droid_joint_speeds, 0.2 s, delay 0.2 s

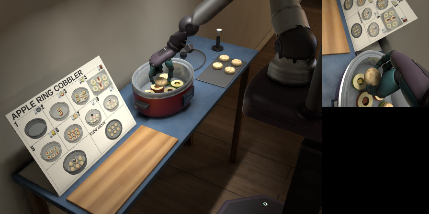R joints 48 59 54 110 -49 13 -20, 522 54 142, 0 0 -100, 66 75 0, 30, tips 15 15 124, 15 75 125, 6 45 63, -10 42 56, -22 41 51. Torso joints 780. Base. Camera -172 1027 890, 47 -66 -59, -82 -57 -2

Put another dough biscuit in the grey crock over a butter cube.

[-0.03, 0.01, -0.04, 0.00, 0.00, -0.03, 0.00, 0.85, 0.000, 0.000, 0.000, 0.000, 0.000, 0.000, 0.000, 0.000, 0.000, 0.000, 0.000, 0.000, 0.000, 0.000, 0.000, 0.000, 0.000, 0.000, 0.00]
